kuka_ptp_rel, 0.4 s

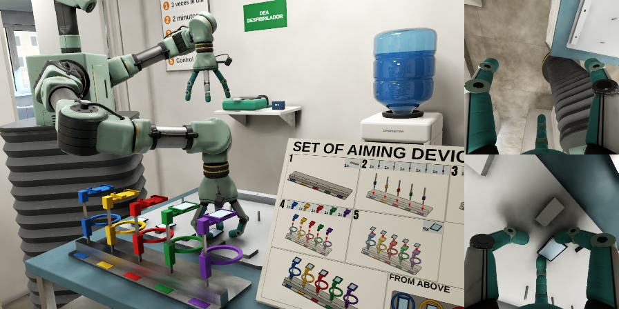R joints 55 66 -66 91 -134 98 22, 457 -457 13, 0 1 -100, -88 48 1, 45, tips 0 -30 133, 27 15 134, -27 15 133. L joints 110 23 -89 102 -109 116 -49, 449 64 307, 0 0 -100, 0 -100 0, 142, tips 0 82 147, 71 -41 147, -71 -41 147. Torso joints 426. Base. Camera 455 -1375 407, 4 98 -21, 100 -6 -6

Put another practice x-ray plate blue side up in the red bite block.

R: PTP_REL {A1 0.58, A2 -0.19, A3 -0.11, A4 -0.32, A5 -0.06, A6 0.53, A7 -0.38}
R: GRIP(50.4)
R: SET_thumb({thumb_x 0.0, thumb_y -2.9, thumb_z 2.7})
R: SET_index({index_x 4.8, index_y 4.0, index_z 6.0})
R: SET_middle({middle_x -4.2, middle_y 3.8, middle_z 5.5})
L: PTP_REL {A1 -0.01, A2 0.02, A3 -0.02, A4 -0.04, A5 0.00, A6 -0.01, A7 -0.06}
